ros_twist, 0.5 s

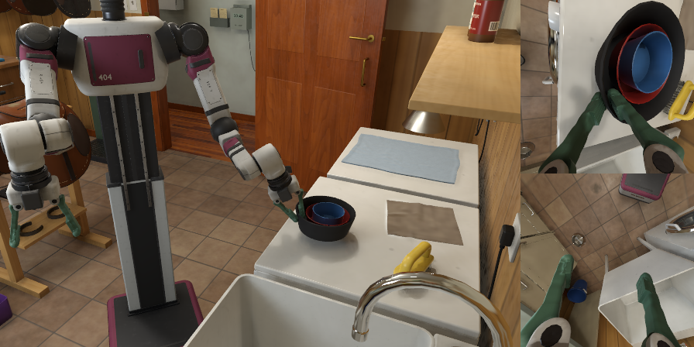R 563 -212 1090, 0 0 -100, 0 100 0, 100. L 441 426 929, 14 42 -90, 29 85 45, 4. Camera 1388 -48 1594, -84 31 -45, 35 94 1

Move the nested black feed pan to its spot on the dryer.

right_twist: {linear: {x: 0.000, y: 0.000, z: 0.000}, angular: {x: 0.00, y: 0.00, z: 0.00}}
right_gripper: {position: 0.100}
left_twist: {linear: {x: 0.007, y: -0.007, z: -0.005}, angular: {x: 0.01, y: 0.00, z: -0.03}}
left_gripper: {position: 0.000}
